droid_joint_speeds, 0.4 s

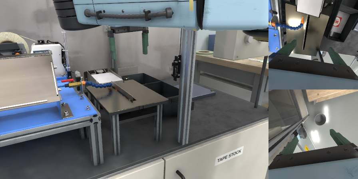R joints 2 95 16 94 96 -108 6, 331 -559 353, 0 0 -100, 0 -100 0, 110. L joints 90 35 -78 83 90 -99 48, 520 195 292, 1 -6 -100, 0 -100 6, 110. Torso joints 274. Camera -112 495 402, 85 -42 -33, -45 -89 -1

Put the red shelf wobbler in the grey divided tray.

[-0.01, 0.03, 0.00, -0.01, 0.02, 0.01, 0.00, 0.00, 0.10, 0.24, -0.09, 0.16, 0.06, -0.08, -0.07, 0.00, -0.007]
